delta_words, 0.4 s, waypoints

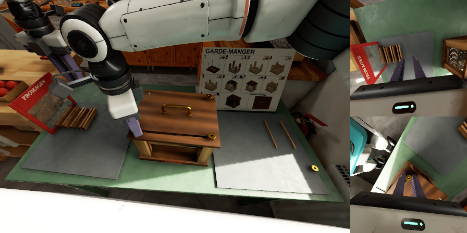R -117 337 210, 0 100 0, -38 0 92, 22. L -365 309 401, 0 100 0, 99 0 -11, 27. Base. Head 6 53. Camera 546, 0 80 61, 100 0 0

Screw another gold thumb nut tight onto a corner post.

R up 1 away 1 cw 1 open 12 L right 0 E500500
